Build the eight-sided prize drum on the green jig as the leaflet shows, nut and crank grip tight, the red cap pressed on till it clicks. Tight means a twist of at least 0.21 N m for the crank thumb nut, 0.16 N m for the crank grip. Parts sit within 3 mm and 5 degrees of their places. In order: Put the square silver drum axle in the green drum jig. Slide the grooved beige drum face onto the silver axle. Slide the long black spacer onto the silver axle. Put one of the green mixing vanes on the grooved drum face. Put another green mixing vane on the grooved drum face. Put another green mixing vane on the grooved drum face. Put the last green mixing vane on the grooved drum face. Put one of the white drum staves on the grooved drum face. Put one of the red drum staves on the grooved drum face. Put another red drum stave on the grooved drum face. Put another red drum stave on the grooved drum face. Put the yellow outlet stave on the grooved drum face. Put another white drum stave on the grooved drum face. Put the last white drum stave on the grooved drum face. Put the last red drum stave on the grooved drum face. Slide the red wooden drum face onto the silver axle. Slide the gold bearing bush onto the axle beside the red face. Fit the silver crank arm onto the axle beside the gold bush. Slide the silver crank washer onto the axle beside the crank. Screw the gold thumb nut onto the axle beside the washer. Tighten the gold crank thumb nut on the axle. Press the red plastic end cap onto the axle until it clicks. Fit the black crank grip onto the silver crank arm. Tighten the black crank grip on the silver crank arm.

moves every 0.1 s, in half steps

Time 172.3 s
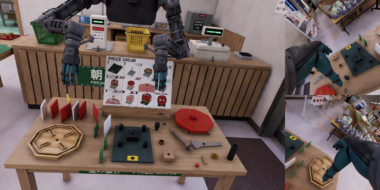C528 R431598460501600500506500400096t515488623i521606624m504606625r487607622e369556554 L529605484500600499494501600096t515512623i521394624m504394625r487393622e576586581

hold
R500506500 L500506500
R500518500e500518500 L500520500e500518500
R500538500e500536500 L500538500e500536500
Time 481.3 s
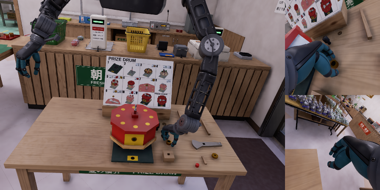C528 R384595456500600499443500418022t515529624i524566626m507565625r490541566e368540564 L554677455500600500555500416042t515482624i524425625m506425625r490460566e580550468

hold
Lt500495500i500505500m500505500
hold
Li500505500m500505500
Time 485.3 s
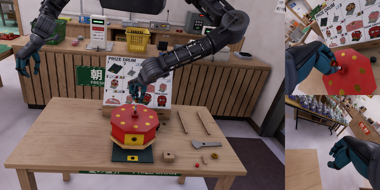C528 R384595456500600499443500418022t515529624i524566626m507565625r490541566e368540564 L505618458501600499555499416020t515472624i524437625m507437625r490458556e590525452

hold
hold
hold
hold
L498510499
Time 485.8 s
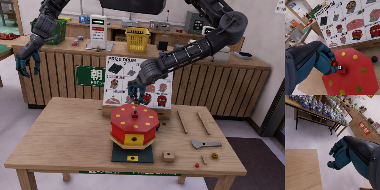C528 R384595456500600499443500418022t515529624i524566626m507565625r490541566e368540564 L505619458501600499555499416020t515472624i524437625m507437625r490458556e589526452

L498522499501500498500
L498534499
L500538500503500499500t500488497m499507497r500499500
L502534501
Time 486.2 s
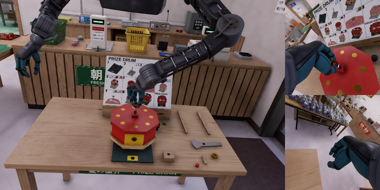C528 R384595456500600499443500418022t515529624i524566626m507565625r490541566e368540564 L505624457502600500555499416020t515472624i524437625m507437625r490458556e587529452

L500526500501500498500
L501518498
L500514500
L500512500
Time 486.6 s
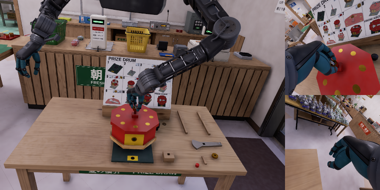C528 R384595456500600499443500418022t515529624i524566626m507565625r490541566e368540564 L505629457502600501555499416020t515472624i524437625m506437625r490457556e585531452

L500514500
L500516500
L500518500
L500518500
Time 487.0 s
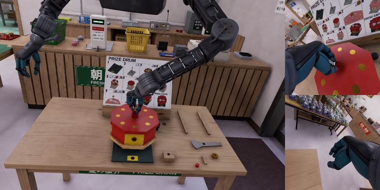C528 R384595456500600499443500418022t515529624i524566626m507565625r490541566e368540564 L505632457502600501555499416020t515472624i524437625m506437625r490457556e584533453

L500516500
L500510500
hold
hold
Lt500491498i499505499m500504499
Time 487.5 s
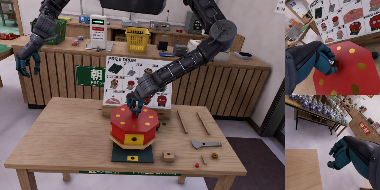C528 R384595456500600499443500418022t515529624i524566626m507565625r490541566e368540564 L505635458502600501555499416022t515473624i524437626m506437625r490457556e583534453

Lt500497500i500502500m500502500
Lt500501500i500499500m500499500
Lt500503500i500497500m500497500
Lt500505500i500495500m500495500
Lt500509500i500489500m500489500r500502504
L500500500t500505500i500491500m500492500r500501505
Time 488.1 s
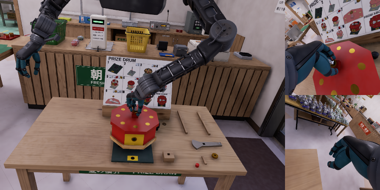C528 R384595456500600499443500418022t515529624i524566626m507565625r490541566e368540564 L505635457502600500555499416037t515480624i524428626m506428625r490458558e583534453

Li499495500r500501505e498494496
Lr500501505
Lr500501505
L500498500t500505500i500495500m500495500r500501504
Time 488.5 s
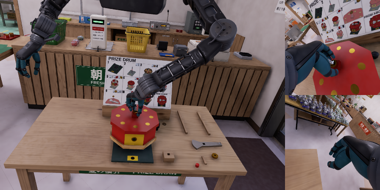C528 R384596456500600499443500418022t515529624i524566626m507565625r490541566e368540564 L505635457502600500555499416040t515481624i523426626m506426625r490459565e582533453

L500486500
L501468498
L501446498
L500430500
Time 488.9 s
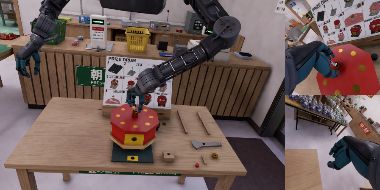C528 R384595456500600499443500418022t515529624i524566626m507565625r490541566e368540564 L505627457502600500555499416049t514486624i524421626m506421625r490460566e585531452

L507432500500498500500
L519446499
L528458500502494501500
L535466500502490501500e541468513
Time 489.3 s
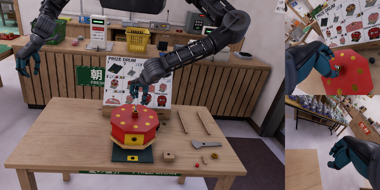C528 R384595456500600499443500418022t515529624i524566626m507565625r490541566e368540564 L509616457502600501557499418050t514486624i524421626m506421625r490460566e592525453

L551478500500478500500
L568488498500468500500
L582496502501456498500
L583500500500448500500
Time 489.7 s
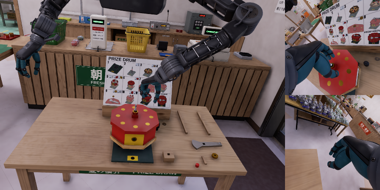C528 R384595456501600499443500418022t515529624i524566626m507565625r490541566e368540564 L523614458502600501576499435050t514486624i524421626m506421625r490460566e605517462

L580502498500444500500
L575504498500448500500
L558504499500460500500
L537504501500474500500
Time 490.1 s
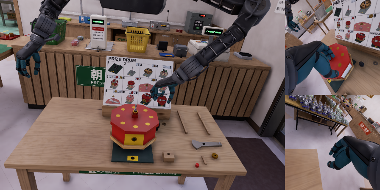C528 R384596456501600499443500418022t515529624i524566626m507565625r490541566e368540564 L536614458501600501593499463050t514486624i524421626m506421625r490460566e617509474

L516502500500486500500
hold
hold
hold
hold
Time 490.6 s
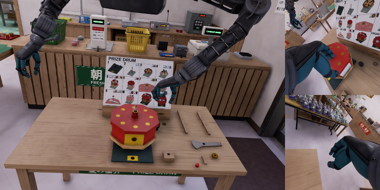C528 R384595456500600499443500418022t515529624i524566626m507565625r490541566e368540564 L537614458501600501594499466050t514486624i524421626m506421625r490460566e618508476

Le502506508
Le506512517
hold
Le503516518
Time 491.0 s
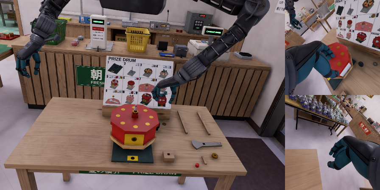C528 R384596456500600499443500418022t515529624i524566626m507565625r490541566e368540564 L537614458501600501594499466050t514486624i524421626m506421625r490460566e619509478

L498500499499500502500e504516521
Le503518523
L500500500e502516520
Le501518522
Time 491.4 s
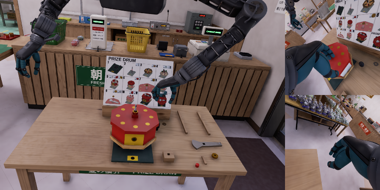C528 R384595456500600499443500418022t515529624i524566626m507565625r490541566e368540564 L537614458501600501594500466050t514486624i524421626m506421625r490460566e619513483

Le501520522
Le501520522
Le500522523
Le500522528
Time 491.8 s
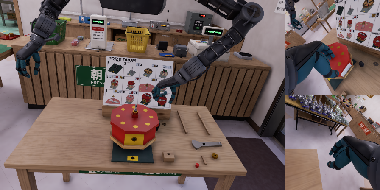C528 R384596456500600499443500418022t515529624i524566626m507565625r490541566e368540564 L537614458501600501594500466050t514486624i524421626m506421625r490460566e620517487

Le498526531
Le497528533
Le495532536
Le493534540
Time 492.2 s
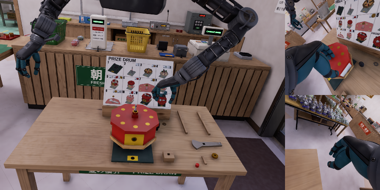C528 R384595456500600499443500418022t515529624i524566626m507565625r490541566e368540564 L537614458501600501594500466050t514486624i524421626m506421625r490460566e619522494

Le489538542
Le484542546
Le480548551
Le475550555
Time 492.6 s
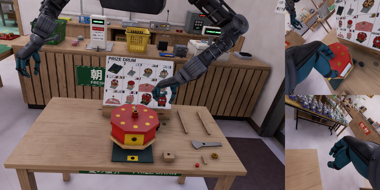C528 R384595456500600499443500418022t515529624i524566626m507565625r490541566e368540564 L537614457501600501594500466050t514486624i524421626m506421625r490460566e616530503

Le467554557
Le459554557
Le453556556
L502500501e454550550
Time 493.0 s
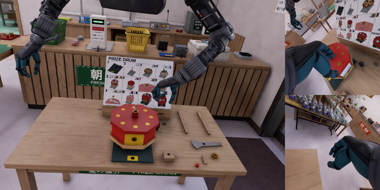C528 R384596456500600499443500418022t515529624i524566626m507565625r490541566e368540564 L537614457500600501594500466050t514486624i524421626m506421625r490460566e608541515

Le471530529
L500500500
hold
hold
hold
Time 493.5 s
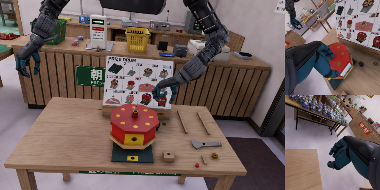C528 R384595456500600499443500418022t515529624i524566626m507565625r490541566e368540564 L537614457501600501594500466050t514486624i524421626m506421625r490460566e604545519

L510502499500492500500
L524502498500482500500
L547506500500466500500
L567510500500452500500
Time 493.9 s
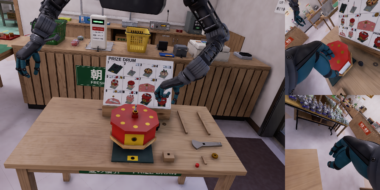C528 R384595456500600499443500418022t515529624i524566626m507565625r490541566e368540564 L542615457500600501597500477050t514486624i524421626m506421625r490460566e606543523

L582514499500440500500
L589514499498436499500e484480586
L589518499499436497500e474488584
L588520501499436497500
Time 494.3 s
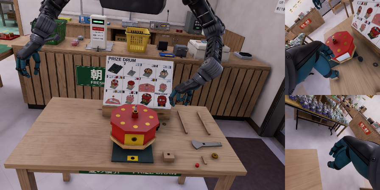C528 R384595456501600499443500418022t515529624i524566626m507565625r490541566e368540564 L559618457500600501598500520050t514486624i524421626m506421625r490460566e603539540

L586524500498436499500
L586526500498436499500
L582528499500438500500
L577530499500440500500
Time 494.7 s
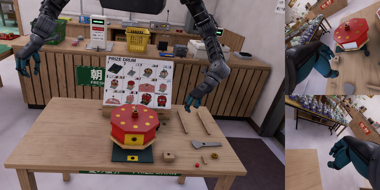C528 R384595456500600499443500418022t515529624i524566626m507565625r490541566e368540564 L576623457499600501579500561050t514486624i524421626m506421625r490460566e596539551

L572536500498442499500
L566540499499444497500
L559544498499446497500
L555546497499448497500
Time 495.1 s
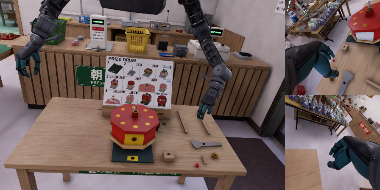C528 R384595456500600499443500418022t515529624i524566626m507565625r490541566e368540564 L590631457499600500549500587050t514486624i524421626m506421625r490460566e588543555

L544552500498450499500
L538556499498452499500
L531558499501454498500
L526560499501458498500e472526484
